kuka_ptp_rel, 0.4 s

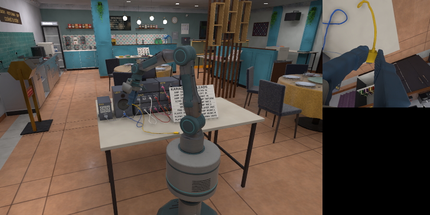R joints -43 5 109 18 59 -24, 330 367 1038, -8 29 -95, -85 49 22, 18. Torso joints 65. Base. Camera -1000 402 1511, 92 -18 -36, -20 -98 -1

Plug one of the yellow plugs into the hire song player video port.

PTP_REL {A1 5.47, A2 -1.83, A3 0.26, A4 -2.46, A5 0.09, A6 9.38}
GRIP(0.2)
